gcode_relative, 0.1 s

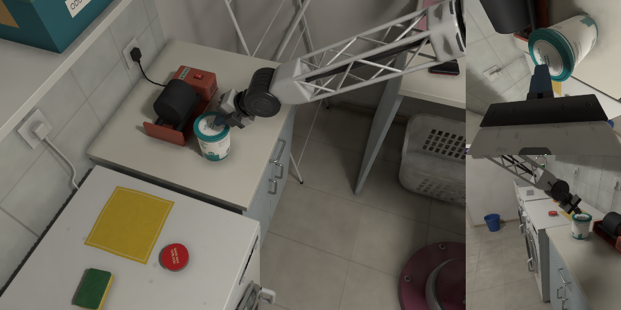R 1055 120 168, 70 8 -71, -70 -8 -70, 0. Camera 717 709 957, 27 -50 -82, -92 -38 -6

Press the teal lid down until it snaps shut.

G91 G1 X3.7 Y0.0 Z0.0 A-0.5 B4.1 C0.0 S0.0
